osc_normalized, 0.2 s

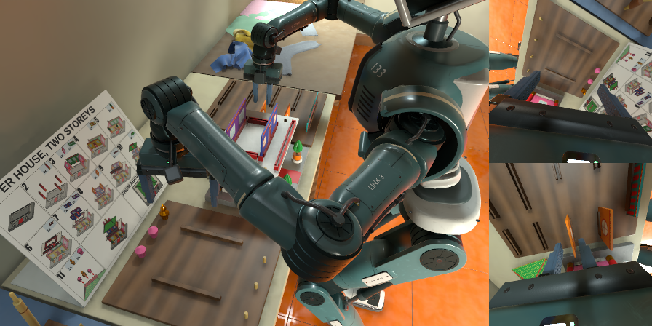R 431 -192 101, 0 0 -100, -100 1 0, 30. L 429 394 234, 0 0 -100, 98 21 0, 110. Base. Camera 170 835 749, 23 -72 -65, -95 -30 0

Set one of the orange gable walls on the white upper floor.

[-0.004, -0.008, -0.049, 0.000, 0.000, 0.000, 0.45, 0.000, 0.000, 0.000, 0.000, 0.000, 0.000, -1.00, 0.000, 0.000, 0.000]
